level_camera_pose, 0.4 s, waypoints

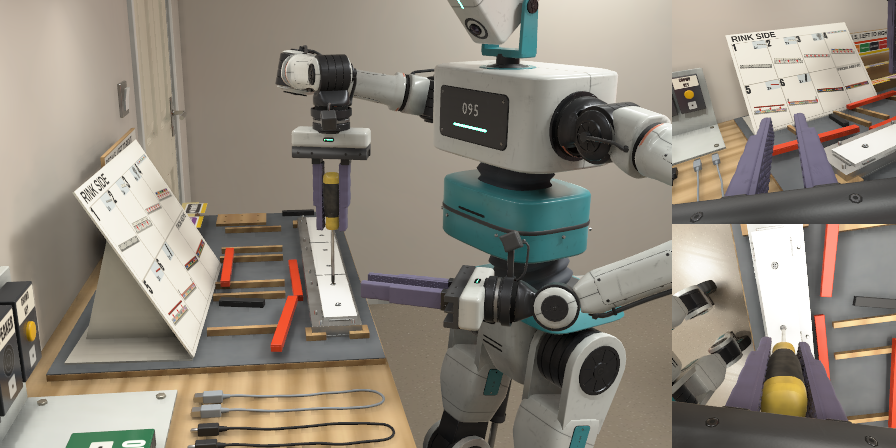R -11 376 1289, -1 100 0, -98 -1 19, 29. L 49 401 1045, -94 0 34, 34 0 94, 24. Base. Camera 531, 0 28 96, 100 1 0
R497594572499600500402499519029 L512600511406500534534500594024 B500500500

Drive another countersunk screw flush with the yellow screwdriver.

R498594573500600500417499444019
